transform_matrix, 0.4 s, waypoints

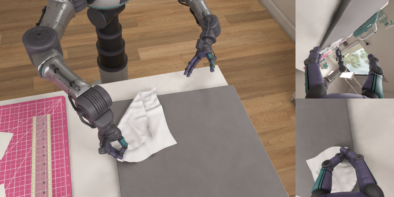R 405 -487 899, 41 -11 -90, -77 -58 -28, 0, tips 0 -2 96, 8 -3 96, -8 1 98. L 466 -133 921, 23 -93 -29, 74 -3 67, 83, tips 0 50 95, 8 -49 96, -8 -49 96. Camera 583 -679 1510, -28 51 -82, 85 52 3
right matrix: 0.489 -0.768 0.414 0.405 -0.811 -0.575 -0.110 -0.487 0.323 -0.282 -0.904 0.899; gripper: 0.000; thumb: 0.000 -0.002 0.096; index: 0.008 -0.003 0.096; middle: -0.008 0.001 0.098
left matrix: 0.634 0.738 0.233 0.466 0.373 -0.028 -0.927 -0.133 -0.678 0.675 -0.293 0.921; gripper: 0.083; thumb: 0.000 0.050 0.095; index: 0.008 -0.049 0.096; middle: -0.008 -0.049 0.096

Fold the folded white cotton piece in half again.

right matrix: 0.512 -0.784 0.351 0.421 -0.781 -0.595 -0.189 -0.471 0.357 -0.178 -0.917 0.901; thumb: 0.000 0.011 0.089; index: 0.008 -0.012 0.092; middle: -0.008 -0.012 0.091
left matrix: 0.634 0.738 0.233 0.466 0.373 -0.028 -0.927 -0.133 -0.678 0.674 -0.293 0.921; index: 0.008 -0.049 0.097; middle: -0.008 -0.049 0.097
